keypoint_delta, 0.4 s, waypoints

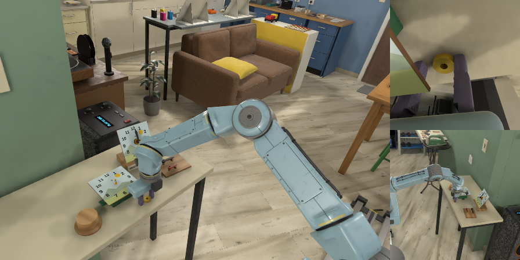R -83 716 656, 0 100 0, 68 0 73, 35. Base. Camera 729, 5 55 83, 100 -10 0

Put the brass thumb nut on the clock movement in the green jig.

R500500500524500526476500474 B500500500
